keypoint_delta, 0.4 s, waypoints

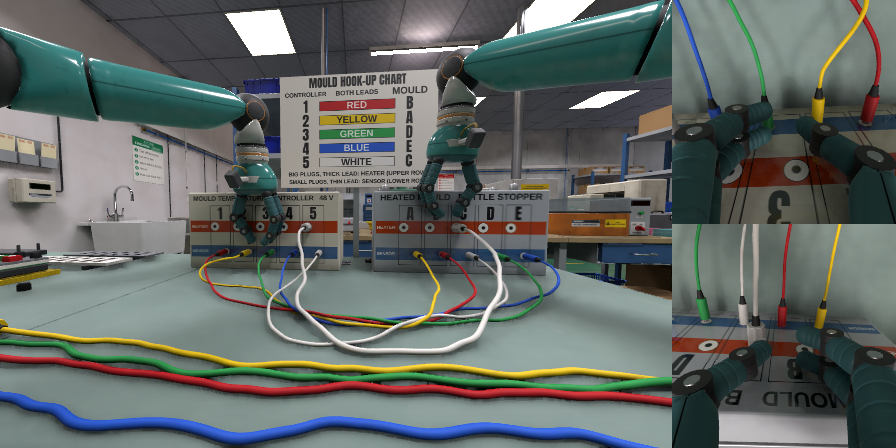R 213 -8 431, 0 99 14, -100 1 -2, 20, tips 0 -19 145, 12 18 147, -12 18 146. L -159 49 462, 1 99 14, -98 -1 19, 19, tips 0 19 145, 12 -17 147, -12 -18 147. Base. Camera 125, 0 5 100, 100 0 0

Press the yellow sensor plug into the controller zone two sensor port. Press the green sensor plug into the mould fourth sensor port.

R568503493498500499507501499t500499500i500500500m500501500 L478504500503500497494500500t500500500i500500500m500500500 B500500500
